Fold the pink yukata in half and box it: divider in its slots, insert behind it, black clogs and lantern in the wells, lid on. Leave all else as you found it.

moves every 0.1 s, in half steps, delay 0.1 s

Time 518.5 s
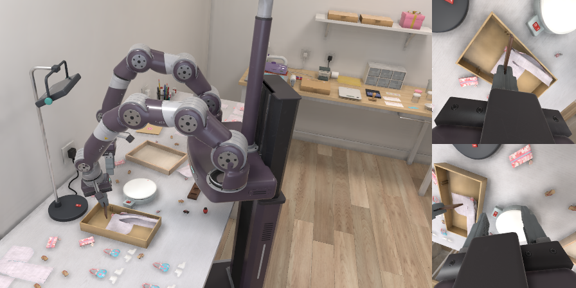C530 R407715544504598479481522596061e439598559 L412722502513597521596482523003e451614483

R488506512510500504500 L495514501492522509500
R488508512511500502505 L495514501492522509500
R488508512511500502500 L495512501492522509500
R488506512508500502500 L495510501493522507500
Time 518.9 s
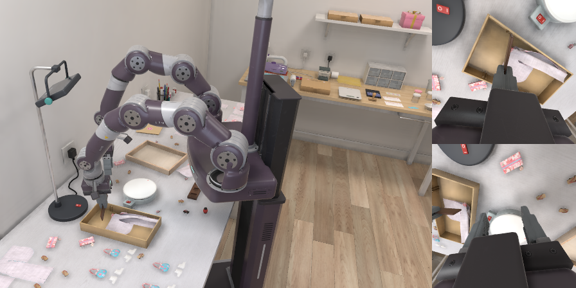C530 R404717547503599486481514597062e438599558 L411725502510599513599489507003e451616486

R491504511508500502500 L495510504493520507500
R491504511509500501500 L495510504493518507500
R492504509509500501500 L495510501494518506500
R490504508508500502500 L496510500496518507500
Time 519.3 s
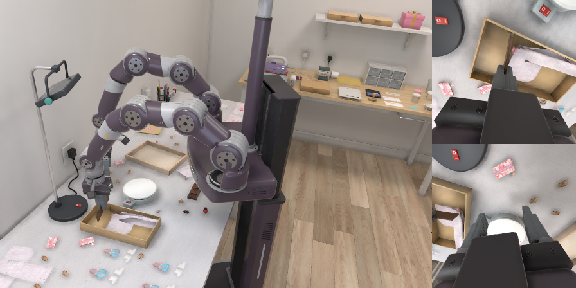C530 R402718549502600492480508598066e437601558 L409728503506600506600495492003e451618489

R493504507507500504500 L497510501496516507500
R496504507506500501500 L499508502494514506500
R496502507504500500500 L499506502495512504500
R494502506504500500500 L497504501498510503500
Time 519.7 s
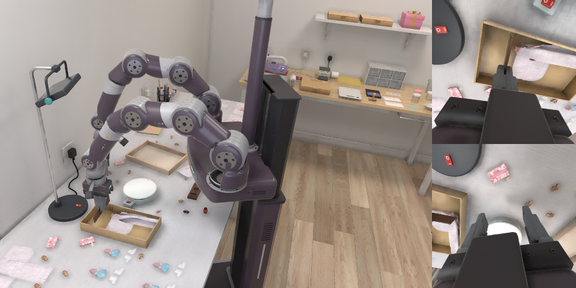C530 R400719551501600497480503598066e436603557 L408730503503600502598498480003e451620491

R495502504 L497504501498508503500
R499500502503500502500 L500502500498506503500
R501498503
R502498501 L503498499499502502500
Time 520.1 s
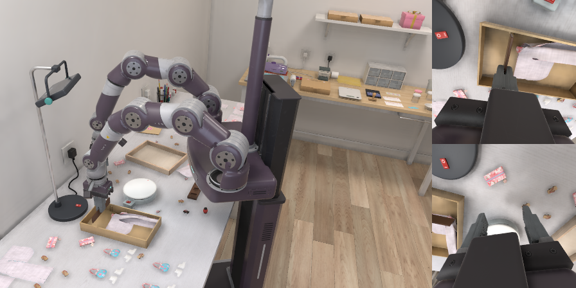C530 R398720552500600499480501598066e435603557 L407731504500600500596500474003e451621492

hold
hold
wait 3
R504498498 L501498498
hold
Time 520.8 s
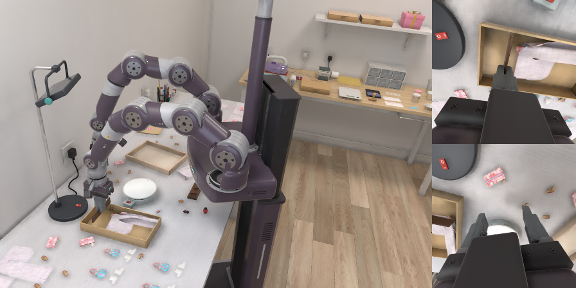C530 R398720552500600500480500598066e435604557 L407731504500600500596500473003e451621492

hold
hold
L504498498
L504500498
hold
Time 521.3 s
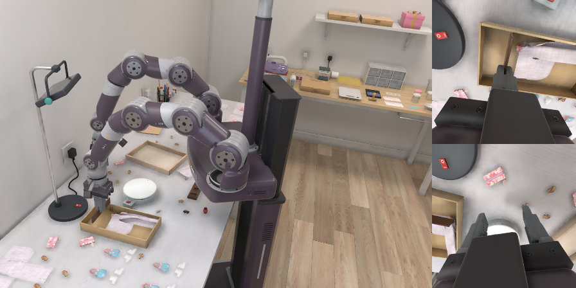C530 R398720552500600500480500598066e435603557 L407731503500600500596500473003e451621492

L504502500
L504502500
L503504499
L501506498
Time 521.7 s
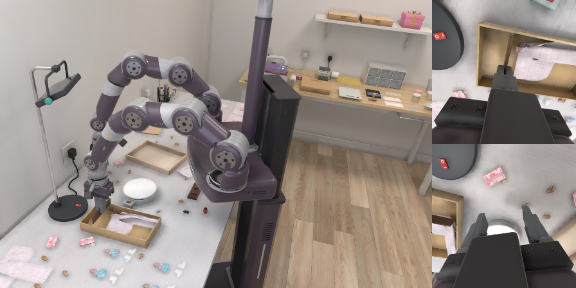C530 R398720552500600500480500598066e435603557 L408732503500600500596500473003e451621492

L501508498
L503510499
L503510499
L503506499
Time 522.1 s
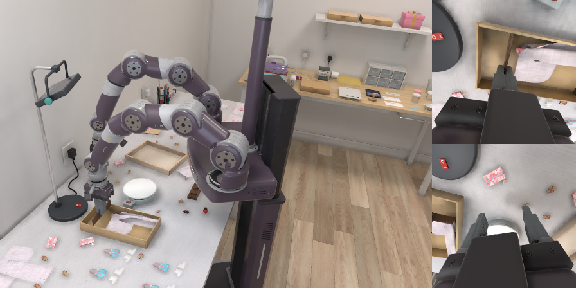C530 R398720552500600500480500598066e435603557 L408734503500600500596500473003e451623492

L503502499
hold
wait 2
L501500498
hold
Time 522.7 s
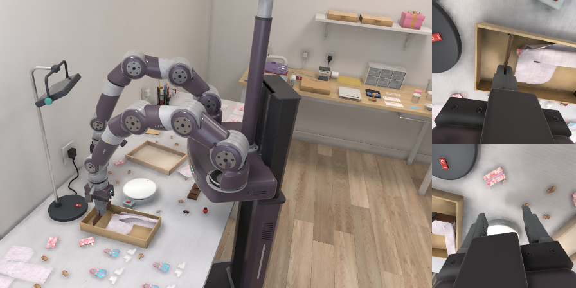C530 R398720552500600500480500598066e435603557 L408735503500600500596500473003e450624492

L503502499
L503504499
R501498498 L503506499
L504508498
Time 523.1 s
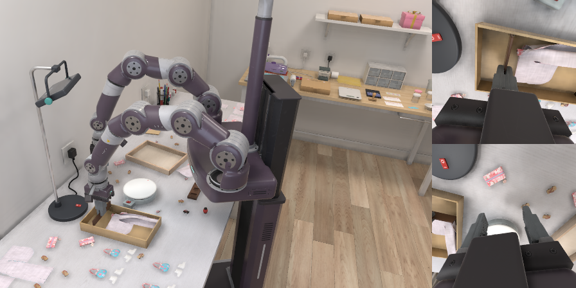C530 R398720552500600500480500598066e435603557 L408736503500600500596500473003e450624492

L504510498
L504512498
hold
L503514499
hold
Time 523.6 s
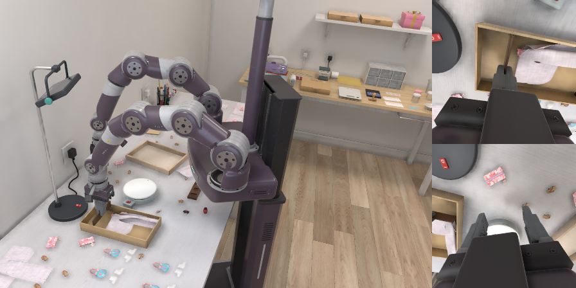C530 R398720552500600500480500598066e435604557 L408736503499600500596500473003e450625492

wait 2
L504512498
L504510498
L504508498
L504504498
hold
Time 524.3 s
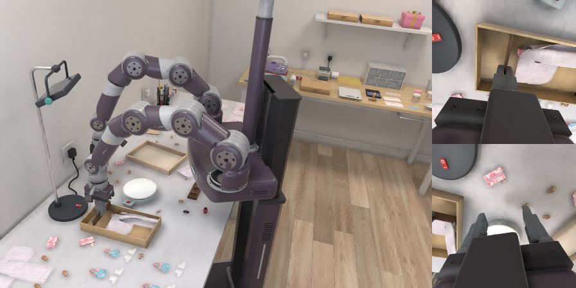C530 R398720552500600500480500598066e435604557 L408736503500600500596500473003e450625492

L504502498
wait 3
L505500499
hold
L503500499
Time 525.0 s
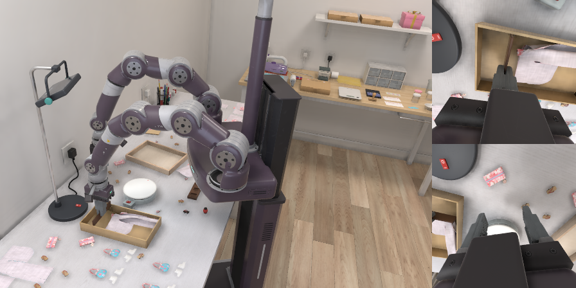C530 R398720552500600500480500598066e435604557 L408736503500600500596500473003e450624492

hold
hold
hold
L503500499
hold
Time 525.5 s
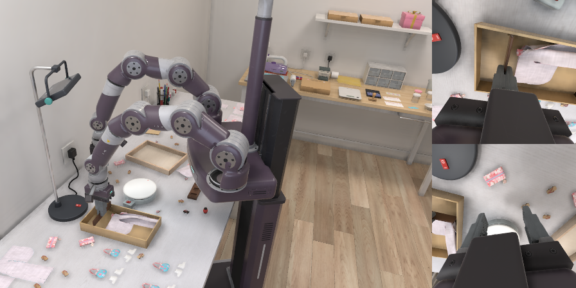C530 R398720552500600500480500598066e435603557 L408736503500600500596500473003e450624492

L501500498
L501500498
L503502499
hold
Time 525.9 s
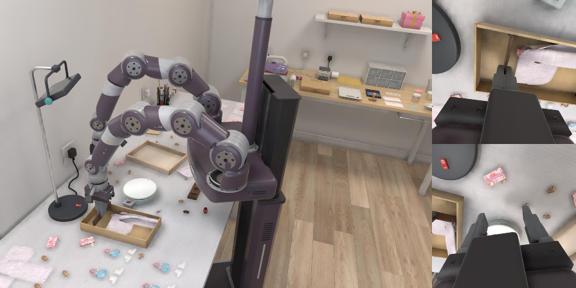C530 R398720552500600500480500598066e435604557 L408736503500600500596500473003e450625492

L503500499
L501500498
hold
hold
hold
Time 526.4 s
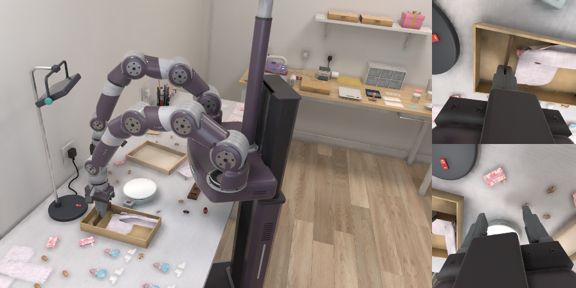C530 R398720552500600500480500598066e435604557 L408737503500600500596500473003e450625492

hold
L503500499
hold
L501502498
L501504498
L503504499
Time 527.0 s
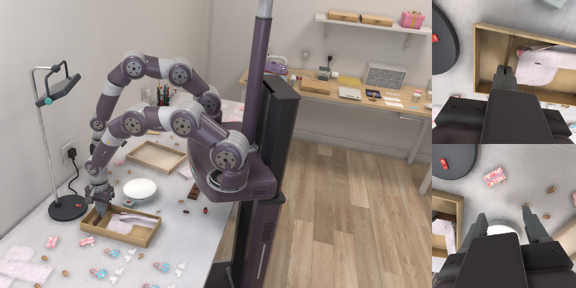C530 R398720552500600500480500598066e435604557 L408737503500600500596500473003e450626492

L503504499
L503506499
L501508498
L503508499
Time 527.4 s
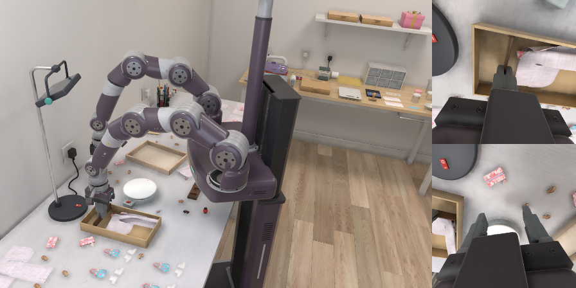C530 R398720552500600500480500598066e435604557 L408739503500600500596500473003e450627492

L503506499
L503504499
L501504498
L501506498
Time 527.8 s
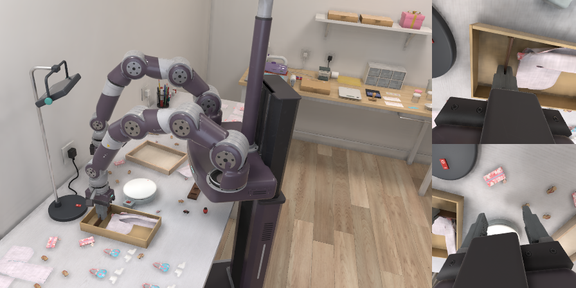C530 R398720552500600500480500598066e435604557 L408741503500600500596500473003e450628492

L501506498
L503506499
L503504499
L503502499
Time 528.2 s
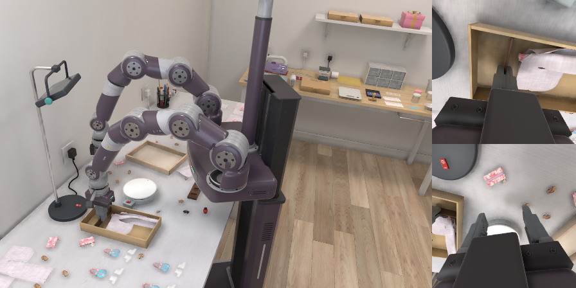C530 R398720552500600500480500598066e435604557 L408742503500600500596500473003e449630492

hold
L503500499
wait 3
L503502499
hold
hold
L503504499
hold
hold
L501504498500500500514
L501504498500500500506
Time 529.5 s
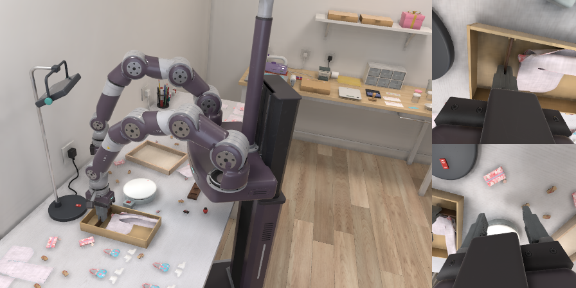C530 R398720552500600500480500598066e435604557 L408743503500600500596500473003e449630492

hold
hold
L503496499500500500504
hold
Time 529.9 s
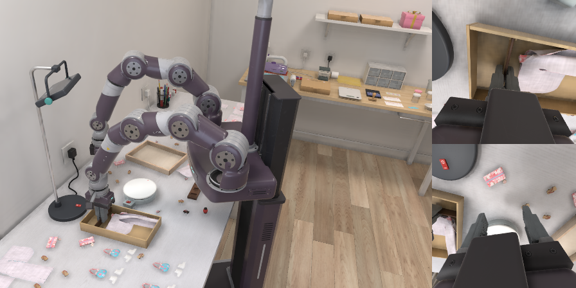C530 R398720552500600500480500598066e435604557 L408744503500600500596500473008e449631492

hold
hold
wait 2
L503496499500500500505
L503494499
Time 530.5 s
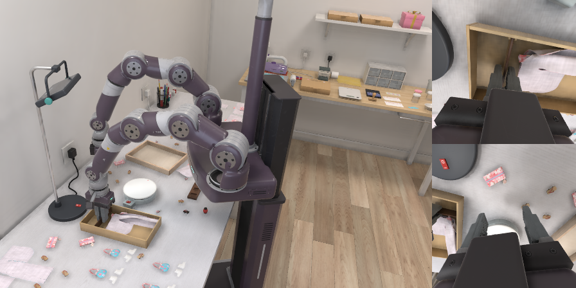C530 R398720552500600500480500598066e435604557 L408743503500600499596500473015e449631492

L502492501502500501497
L502490501
L503486499500500500500
L503486499
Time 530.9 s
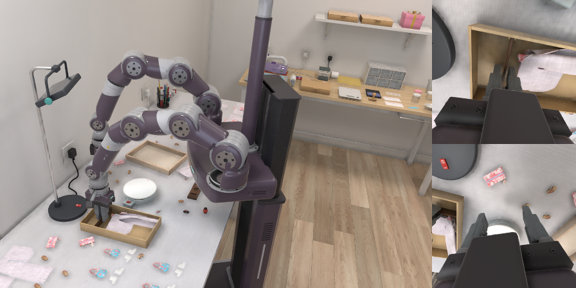C530 R398720552500600500480500598066e435604557 L408742503500600500596500473014e449630492

L501484498
L501478498
L501472498500500500505
L503466499
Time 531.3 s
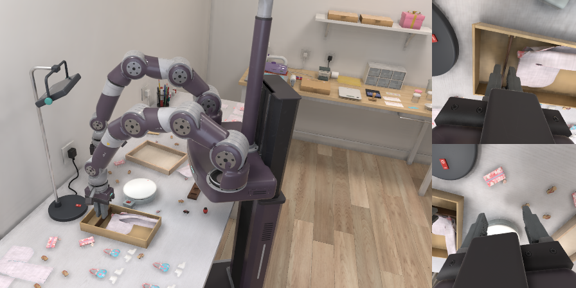C530 R398720552500600500480500598066e435604557 L408738503500600500596500473017e450627492

L503462499
L504460498
L501462498
L501464498
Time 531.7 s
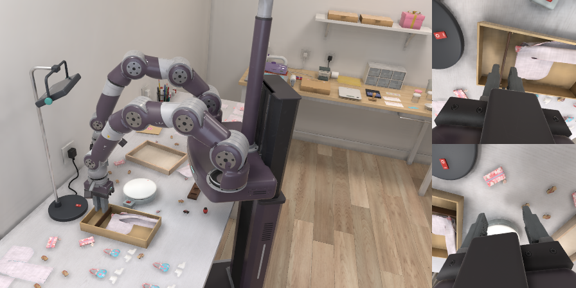C530 R398720552500600500480500598066e435604557 L408730503500600500596500473019e451620492

L503470499500500500504
L503478499
L503486499500500500497
hold
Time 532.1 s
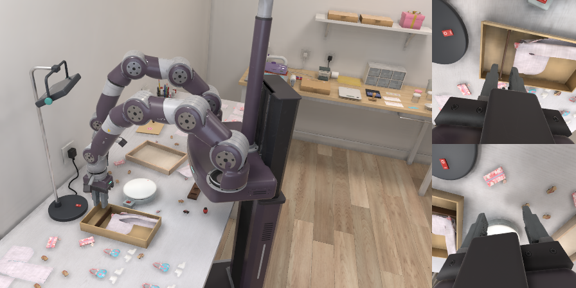C530 R398720552500600500480500598066e435604557 L408725503500600500596500473023e453615491

hold
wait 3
B498500498
B491501493
B481502486
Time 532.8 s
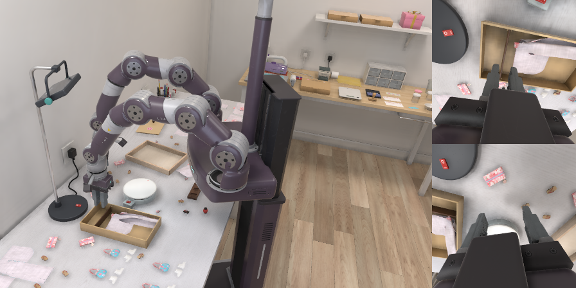C530 R398720552500600500481500598066e435604557 L408725503500600500596500473020e453615492

B470503479
B460505472
B453506466
B446507461
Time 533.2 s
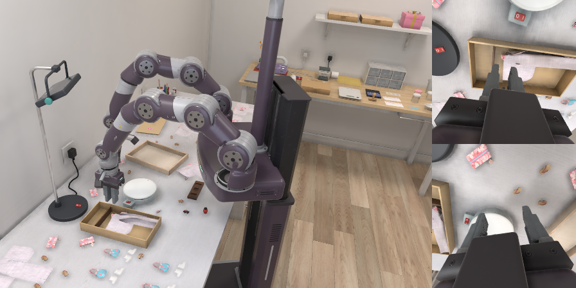C530 R412720561500600500486500599066e450603563 L419724512500600500594500467020e463614497

B440508456
R501498498 B435509453
B433510452
B431510450
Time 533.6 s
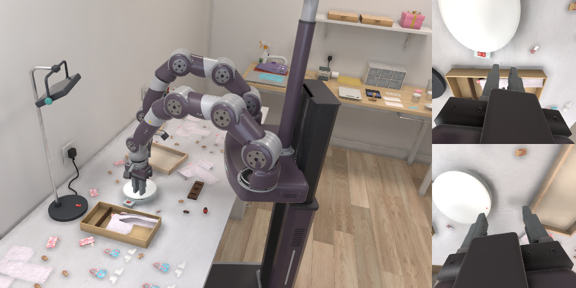C530 R443720576500600500499500600066e481603574 L444724526500600500589500455020e486615506

B433510451
B434509452
B438508455
B445507460
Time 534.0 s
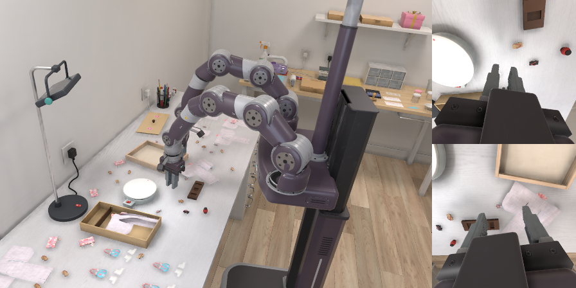C530 R482720589500600500514500599066e518604581 L475724539500600500582500443020e513615513

L498500499 B451507464
B459506470
B468504477
B477502484
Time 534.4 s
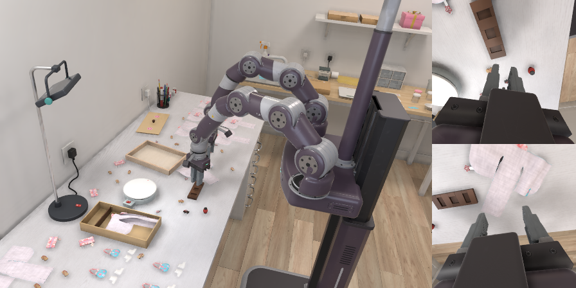C530 R511720594500600500524500597066e546604583 L499724546499600500575500434020e533615516

B488501492
hold
hold
hold
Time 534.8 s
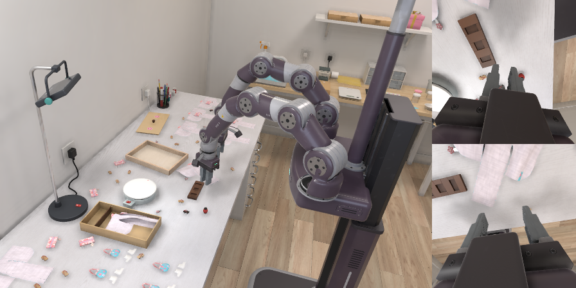C530 R520720595500600500527500596066e554604583 L506724547499600500573500432020e540615516

hold
hold
hold
hold
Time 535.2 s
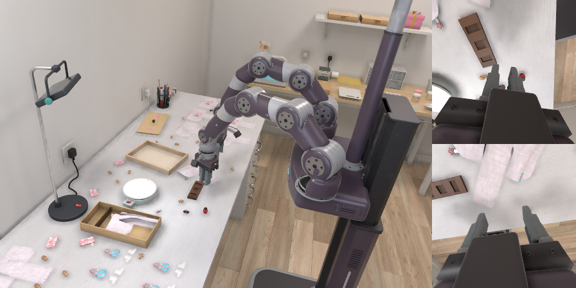C530 R519720595500600500527500596066e554603582 L505724547500600500573500432020e540615516

hold
hold
hold
L502498497500498500500
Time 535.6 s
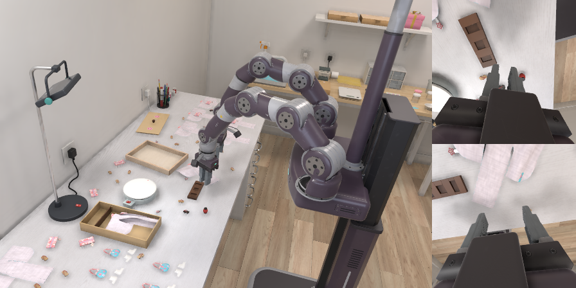C530 R519720595500600500527500596066e554604583 L505724547500600500573500432020e540615516

R500498496
R499498495 L499498497500494500500
R497500493 L498498496500490500500
R496500491501500503500 L497500493500488500500
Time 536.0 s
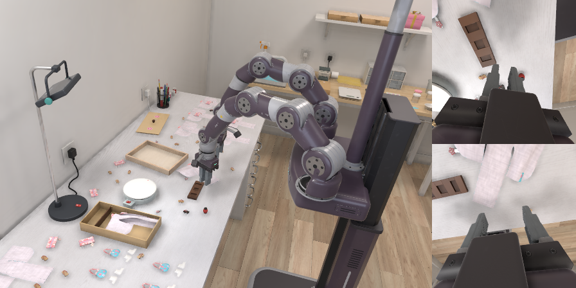C530 R519720595500600500527500596066e554604582 L505724547500600500575500434020e540615516

R495500490 L498500492500486500500
R496500488501500503500 L496500491502484501500
R494502487501500503500 L495500490502482501500
R492502486501500503500 L496500488500478500500
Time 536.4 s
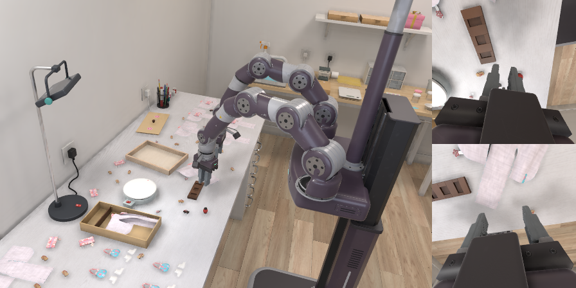C530 R518721593498600500527500596066e553604581 L504725546500600500581500442020e539615516

R492502486501500503500 L496500488500476500504
R492502483502498504500 L496500488500474500500
R490502482502498504500 L494500487500472500497
R490502482501500505500 L492500486500472500500
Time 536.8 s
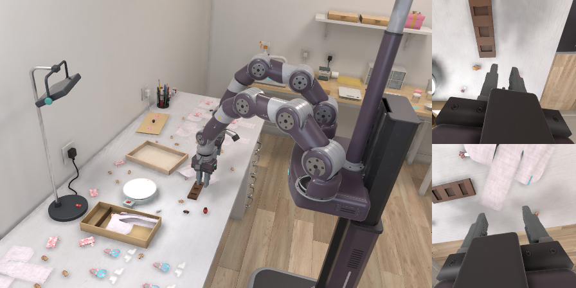C530 R516722590496600501527500596066e552605579 L503725544500600500590500457024e538615514

R488502481 L492500486500470500500
R489502479500500504500 L492500486500468500500
R489502479501500505500 L491502485500468500500
R486502480 L491502485500466500500
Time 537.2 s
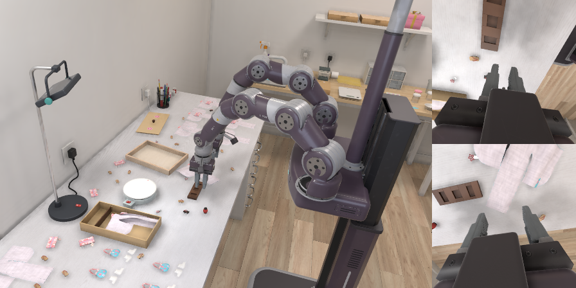C530 R513723586494600502527500596066e551605576 L501726541500600500598500479021e537615513

R485504479502498504500 L492500483500466500504
R486504477501498505500 L492500483500464500500
R489504477501500505500 L492502483500464500500
R487504478501500505500 L491502485499464502500
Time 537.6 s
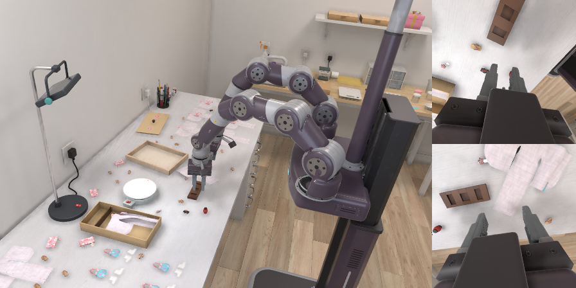C530 R510724582490599503526500597066e550607573 L499726538500600500600500504025e535616511

R487506478500500504500 L489502484499464502500
R486506477500500504500 L490502482500462500500
R486504477501500505500 L492500483500464500503
R486504477501498505500 L491500485500464500500
